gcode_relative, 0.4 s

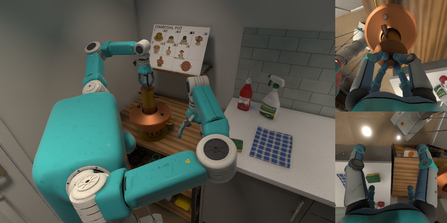R 417 -32 343, 0 0 -100, 0 100 0, 126, tips 0 -73 123, 72 0 123, 0 72 123, -72 0 123. L 305 420 367, -1 0 -100, 29 96 0, 18, tips 0 15 123, 16 0 123, 0 -16 124, -15 0 124. Base. Camera 162 -586 882, 20 79 -58, 96 -29 -6

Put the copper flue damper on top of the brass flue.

T2 G91 G1 X-1.3 Y0.0 Z14.9 A0.0 B0.0 C0.0 S43.5
T2 M100 (thumb) 0.0 12.3 -0.4
T2 M100 (index) 12.3 0.0 -0.4
T2 M100 (middle) 0.0 -11.6 -0.4
T2 M100 (ring) -12.8 0.0 -0.3
